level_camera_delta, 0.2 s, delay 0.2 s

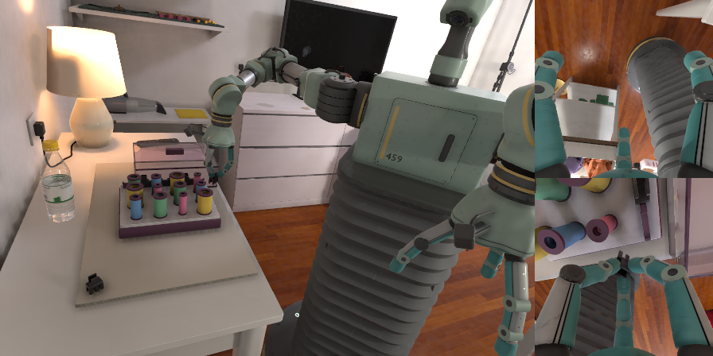R -102 445 885, -5 99 -11, 38 12 92, 13, tips 0 -14 146, 13 7 146, -13 8 146. L 302 285 314, 0 100 0, -90 0 45, 142, tips 0 82 147, 71 -41 147, -71 -41 147. Base. Camera 553, 6 45 89, 99 -14 0

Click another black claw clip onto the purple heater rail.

R462488514500567500487t500510495i487494493m514493492 L500500500 B500500500
